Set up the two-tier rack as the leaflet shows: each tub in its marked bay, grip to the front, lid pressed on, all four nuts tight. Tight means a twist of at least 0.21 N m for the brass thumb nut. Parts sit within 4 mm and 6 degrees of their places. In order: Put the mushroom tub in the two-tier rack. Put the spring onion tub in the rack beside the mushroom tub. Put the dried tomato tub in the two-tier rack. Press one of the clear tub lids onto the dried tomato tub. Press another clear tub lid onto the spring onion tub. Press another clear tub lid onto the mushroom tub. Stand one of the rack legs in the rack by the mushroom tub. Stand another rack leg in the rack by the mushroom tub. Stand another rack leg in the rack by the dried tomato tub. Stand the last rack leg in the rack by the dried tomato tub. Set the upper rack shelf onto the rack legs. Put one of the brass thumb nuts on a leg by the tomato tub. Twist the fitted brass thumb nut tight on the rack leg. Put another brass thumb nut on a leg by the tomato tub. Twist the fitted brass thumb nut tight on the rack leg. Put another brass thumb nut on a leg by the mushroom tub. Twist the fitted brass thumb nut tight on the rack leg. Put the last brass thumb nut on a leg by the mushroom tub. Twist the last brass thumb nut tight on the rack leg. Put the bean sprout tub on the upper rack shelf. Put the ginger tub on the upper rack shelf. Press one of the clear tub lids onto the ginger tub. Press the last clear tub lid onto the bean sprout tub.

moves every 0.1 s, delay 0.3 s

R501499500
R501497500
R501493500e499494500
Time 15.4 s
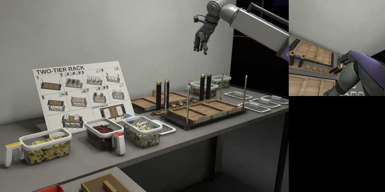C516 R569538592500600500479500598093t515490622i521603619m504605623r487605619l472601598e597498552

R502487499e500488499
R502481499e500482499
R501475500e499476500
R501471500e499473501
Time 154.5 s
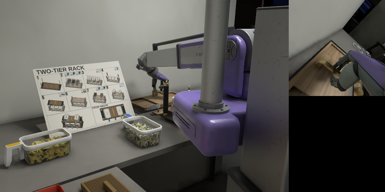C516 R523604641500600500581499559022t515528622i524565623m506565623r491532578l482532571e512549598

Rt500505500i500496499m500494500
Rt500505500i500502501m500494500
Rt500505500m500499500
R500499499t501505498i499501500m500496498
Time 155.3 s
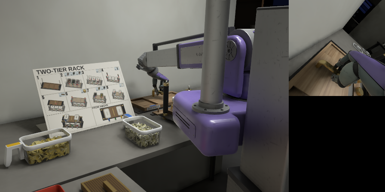C516 R523604641500600500581499559008t515537622i523561623m507558624r491532578l482532570e512549598

Rt503523489r500499496l502499496
Rm495485493r500499496
Rr500499496l501499496
hold
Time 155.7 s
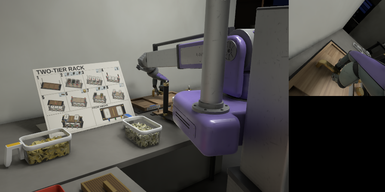C516 R523604641500600500581499559004t515538621i523559622m510556623r492530573l483531565e513549598

Ri499490497r500499496l500500497
R501496499499500500500r500499496
hold
Rr500500496l501501498
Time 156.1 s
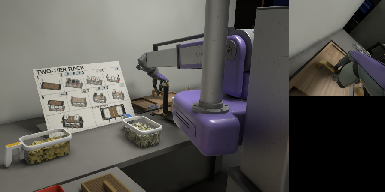C516 R523604641500600501580499559004t514538621i522558622m501555623r492529570l484530561e513549598

hold
R501494499
R501489498t503523489m504485492r500500496l500501499
R501481498
R503469496
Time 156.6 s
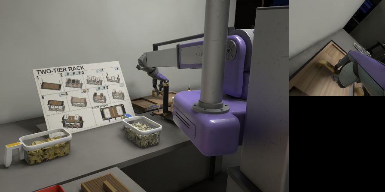C516 R523604641500600500580500559004t514538621i523558622m501555623r492529566l484531557e513549598

R508460492t501524488m499486493
R515449486
R520445482
R521446479500501500500i499491497m503484491
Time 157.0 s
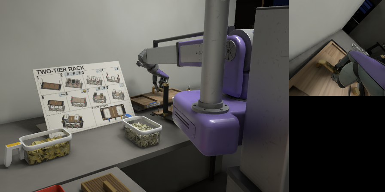C516 R524595639500600500580500559005t516537622i523558622m506556623r492529564l483531556e514541596

R521448479
R522447479
R523447479
R522448478
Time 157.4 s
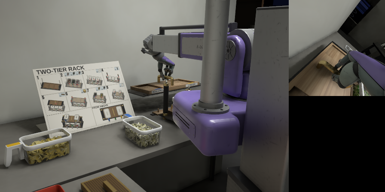C516 R532575631500600500581500559005t515537622i523558622m503555623r492529564l483531556e521524588

R522448478500501500500t500525488m501486492
R523449478
R524451477
R528460473m503484491
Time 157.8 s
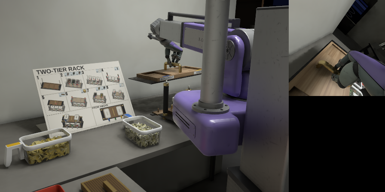C516 R541555623500600500581500558005t514537622i523558622m503555623r492529564l483531556e529507579

R533476467
R537493464
R538504462499501499500m498488493
R538510462m497489494
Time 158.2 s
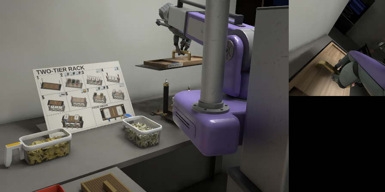C516 R552541611499600501581500558005t514537622i523558622m507555623r492529564l483531556e539495568

R538512462
R535511465t503525488m498485492
R529508471
R521504479500501500500t507525488i498492497
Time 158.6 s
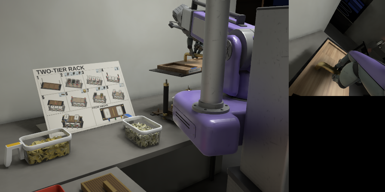C516 R568547596500600500582500558005t512537622i523557622m507557624r492529564l483531556e553501552

R514500486
R509497491
R504496495
Rt505525487i499488496
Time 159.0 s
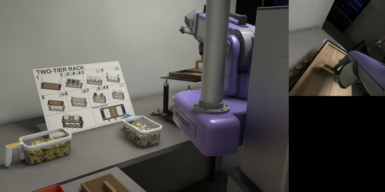C516 R577551586500600501582500557005t511537622i522558622m501555623r492529564l483531556e561505542

R501494499
Rt500525487i499485496m504489494
hold
Rt498525487m503490494
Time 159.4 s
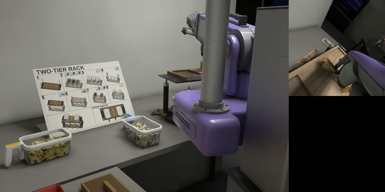C516 R578552585500600500582500557005t516537622i523560622m501553622r492529564l483531556e561505541

Rt497525487m501490494
R499494498i497489496m500490494
R498494498 B500498500
R497494499 B499496500
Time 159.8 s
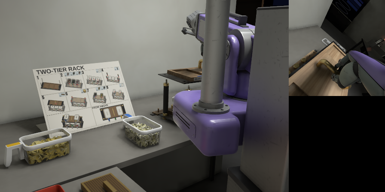C516 R578552585500600500582500557005t513536622i524557622m506556623r492529564l483531556e561505541

R496495500t507524488i499493497m498486493 B499495500
R494494499 B498493500
R492494499t511524489i499495498m498483492 B498492500
R491494498 B498491500
